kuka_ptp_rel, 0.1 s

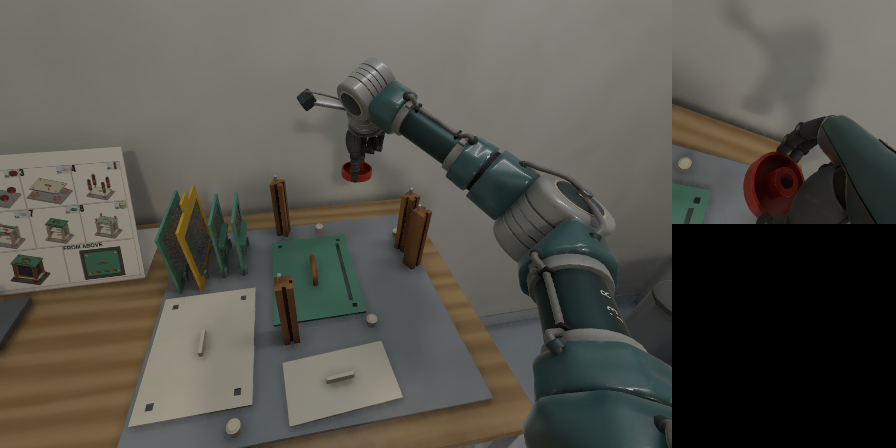R joints 85 48 -65 75 50 -87 52, 686 -342 229, 1 0 -100, 85 -53 0, 60, tips 15 9 124, 24 84 125, 6 85 125, -11 43 56, -22 42 51. Torso joints 687. Base. Head -25 38. Camera 133 -40 570, 71 -32 -62, -42 -91 0

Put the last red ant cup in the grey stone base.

PTP_REL {A1 0.02, A2 0.73, A3 0.40, A4 2.24, A5 0.80, A6 -0.11, A7 -1.50}
GRIP(45.4)
